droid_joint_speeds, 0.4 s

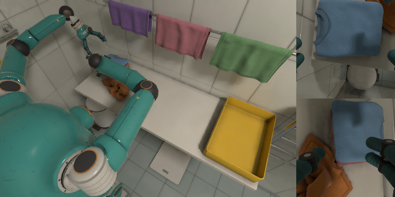R joints 100 16 -73 87 -126 62 -91, 489 232 991, 46 49 -74, 83 4 55, 53, tips 0 -36 146, 12 34 147, -12 35 147. L joints 68 75 -36 81 -78 84 -155, 562 343 1045, 25 -40 -88, -97 -12 -23, 114, tips 0 66 146, 12 -65 147, -12 -65 147. Torso joints 469. Base. Camera 34 -438 1667, 48 37 -79, 58 -81 -2

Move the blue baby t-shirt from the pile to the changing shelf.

[0.08, -0.15, 0.10, -0.59, 0.49, -0.04, -0.50, 0.52, 0.000, -0.006, 0.000, 0.000, 0.007, 0.000, 0.000, 0.007, 0.000, -0.43, 0.38, -0.04, 0.95, -0.39, -0.69, 0.38, 0.33, 0.000, -0.020, 0.001, 0.000, 0.037, 0.000, 0.000, 0.037, 0.001, -0.001, 0.000, 0.000, 0.000]
